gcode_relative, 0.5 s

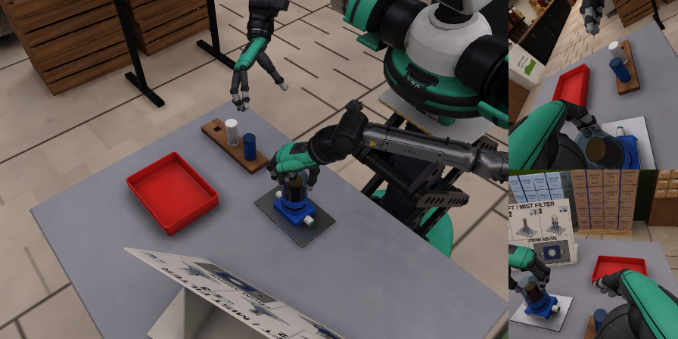R 450 -186 192, 0 64 -77, 100 0 0, 96, tips 15 -12 123, 21 106 124, 4 106 125, -13 107 122, -28 104 102. L 519 19 117, 0 0 -100, -49 87 0, 48, tips 15 -13 125, 24 -76 125, 6 -76 125, -10 -43 56, -22 -42 51. Base. Camera 904 468 809, -36 -57 -74, -82 57 -5

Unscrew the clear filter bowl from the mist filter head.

T2 G91 G1 X1.1 Y0.9 Z1.2 A0.0 B0.1 C20.0 S33.0
T2 M100 (thumb) 0.5 -5.1 -3.5
T2 M100 (index) -0.5 3.0 -1.5
T2 M100 (middle) -0.2 2.0 -1.0
